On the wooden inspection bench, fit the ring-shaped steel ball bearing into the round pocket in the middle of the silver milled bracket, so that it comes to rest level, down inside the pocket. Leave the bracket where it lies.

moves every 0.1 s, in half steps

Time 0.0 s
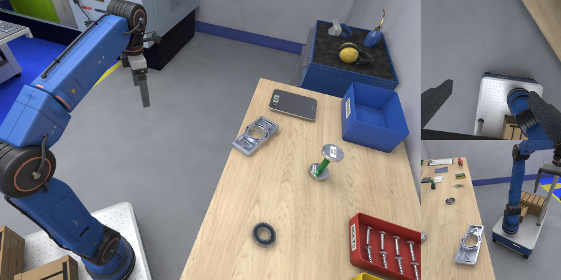C549 R445644429500600500542500409128

R497496500500500500460
R507498490500500500460
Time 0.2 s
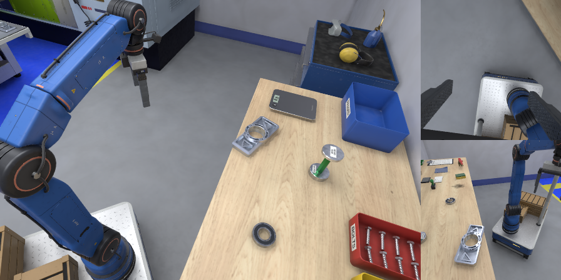C549 R445644429500600500542501409128

R522500473500500500460
R543502450
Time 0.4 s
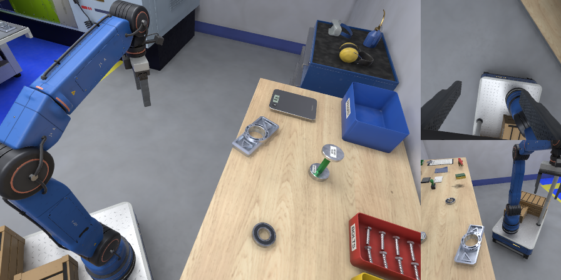C549 R448645426499600501542501409088

R563504431500500500460
R578506417499500498460
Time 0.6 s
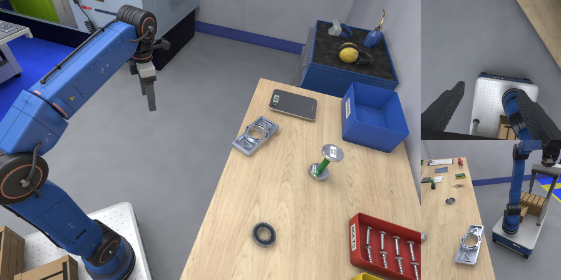C549 R455646418499600501542501409088

R584506412499500498460
R583506411499500498460
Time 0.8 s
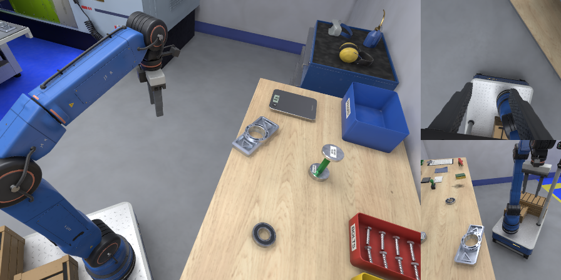C549 R464647410499600501542502409049

R583508411499500498460
R582508409498500497460
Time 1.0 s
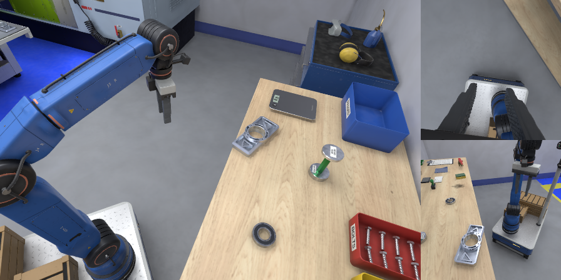C549 R472648401498600502542502409048

R583510408498500497460
R583510411498500497460
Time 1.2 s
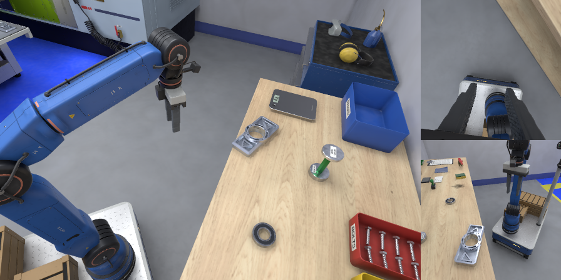C549 R481649392499600502542502409037

R584510412
R583510411496500498478
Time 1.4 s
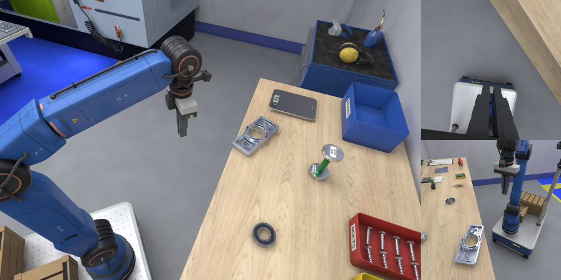C549 R487650385499600502542502409006

R585512409
R583514411
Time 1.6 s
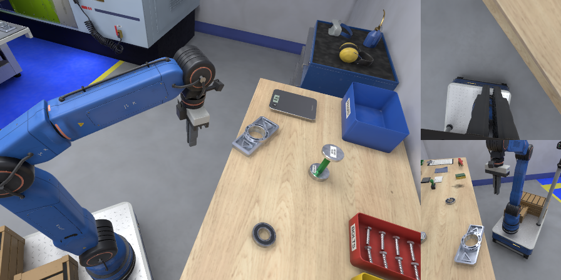C549 R498652374499600501542502409006

R583514411
R583514411
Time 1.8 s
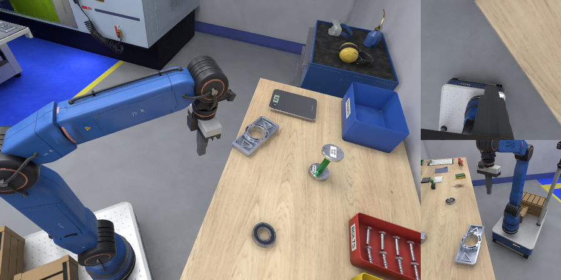C549 R506653365499600501542502409000

R584516412
R583518411
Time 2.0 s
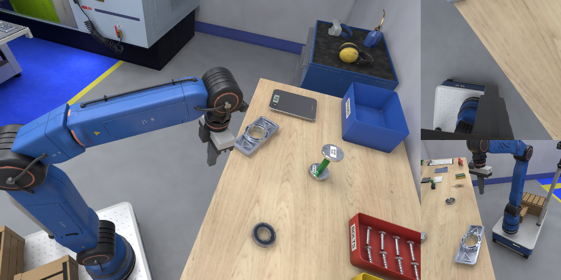C549 R515655357499600501542502409000

R583518411
R581520412
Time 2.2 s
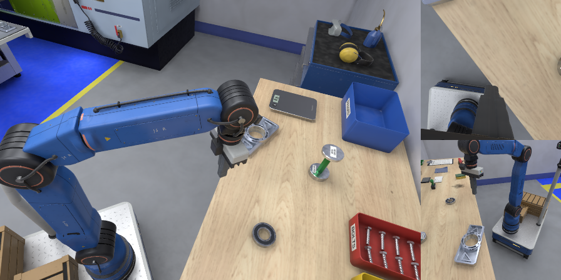C549 R523657348499600501542501409000

R583522413
R583524413
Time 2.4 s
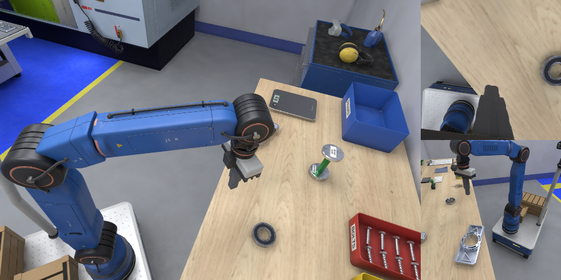C549 R531660339499600501542501409000

R583524413
R581526415
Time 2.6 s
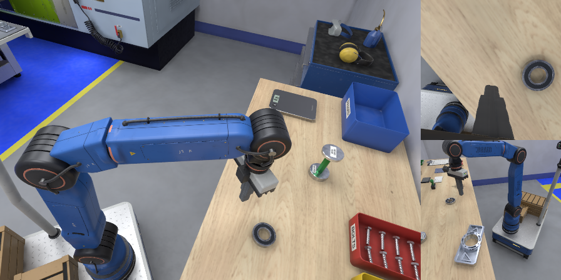C549 R540663330499600501542501409000

R579528419
R571526427
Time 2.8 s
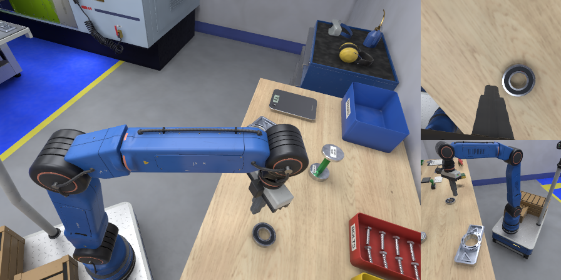C549 R546665324499600501542501409000

R559524439
R542518453
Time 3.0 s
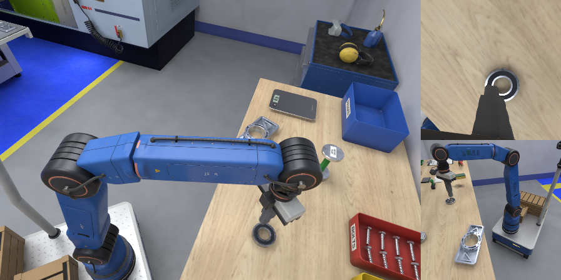C549 R553669316499600501542501409000

R529512468
R515504484
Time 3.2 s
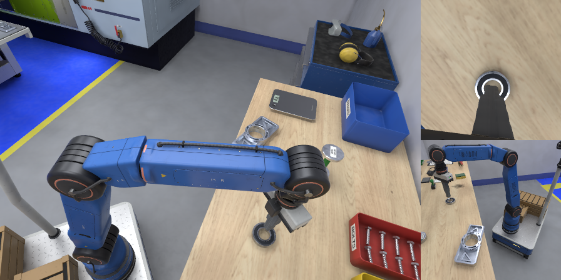C549 R556670314500600500542501409000

R505500494
hold
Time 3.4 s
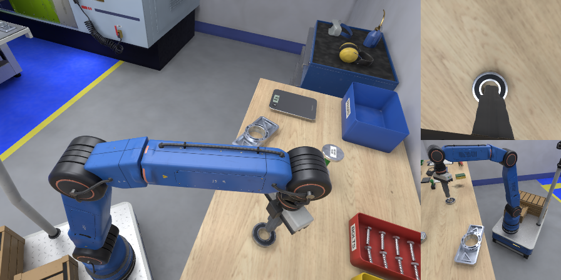C549 R556670313500600500542500409000

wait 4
R497494502
R495490504
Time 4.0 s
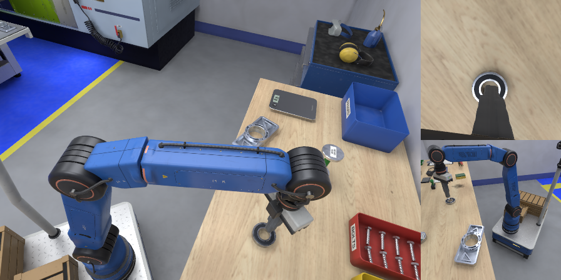C549 R556670313500600500542500409000

hold
hold
